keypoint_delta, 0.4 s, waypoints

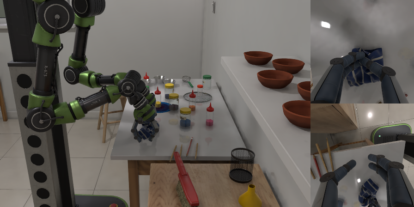R -50 649 1231, 0 100 0, -100 0 10, 28, tips 0 -23 145, 12 22 147, -12 22 147. L -49 697 1500, 0 100 1, 99 0 14, 0, tips 0 2 141, 12 -3 143, -12 -7 145. Base. Camera 728, 0 37 93, 100 1 0

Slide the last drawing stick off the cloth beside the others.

R480531642504499502495499502t500501500i500499500m500500500 L500500500t500488494i500509496m500515493 B500500500
